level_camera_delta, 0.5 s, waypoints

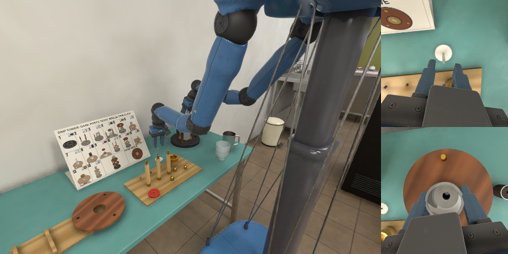R -32 458 1236, -34 90 26, 62 0 78, 57. L -179 552 988, -9 98 15, 86 0 51, 32. Base. Camera 662, 0 41 91, 100 -1 0

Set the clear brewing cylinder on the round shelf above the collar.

R500501499500500500490 L500514501
